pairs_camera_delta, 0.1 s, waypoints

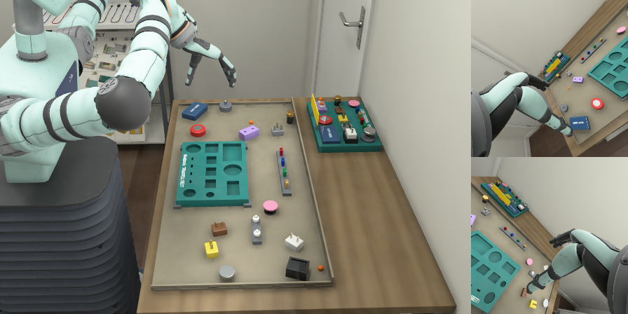R -59 -174 1127, 2 81 58, 100 -2 0, 81, tips 13 -10 103, 18 89 104, 3 89 105. L -173 -354 1427, 1 81 58, -100 2 0, 81, tips 13 10 103, 18 -89 104, 3 -90 105. Base. Camera 1670, -1 -81 -59

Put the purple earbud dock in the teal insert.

R: position x=+9 y=+10 z=-6 rotation rx=+0.5 ry=-0.2 rz=+0.3 | L: position x=+8 y=+6 z=-8 rotation rx=+0.6 ry=-0.2 rz=+0.2 | base forward=-2 left=+2 turn_left=+0.4
